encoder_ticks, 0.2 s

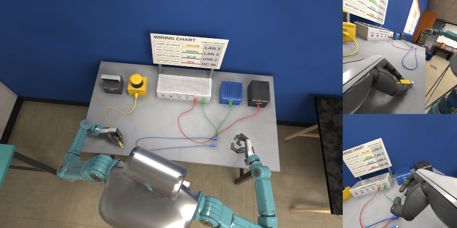R joints -11 66 9 119 97 -31 35, 449 -276 181, 15 85 -50, 99 -15 4, 8, tips 18 30 106, 18 64 108, 7 43 74. L joints -16 45 15 88 116 -87 -33, 261 330 12, -44 -75 -50, -85 52 -3, 2, tips 16 -34 125, 16 -58 126, 6 -44 71. Torso joints 340. Base. Camera -32 -103 1434, 37 14 -92, 36 -93 1
1921,2795,2154,3405,3148,1699,2444,8,18,30,106,18,64,108,7,43,74,1867,2556,2214,3044,3365,1058,1667,2,16,-34,125,16,-58,126,6,-44,71,340,0,0,2048

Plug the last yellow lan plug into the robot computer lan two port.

1921,2795,2155,3405,3148,1699,2444,9,18,30,106,18,64,108,7,43,74,1860,2559,2222,3056,3369,1059,1676,0,16,-44,122,17,-49,123,6,-43,69,340,0,0,2048
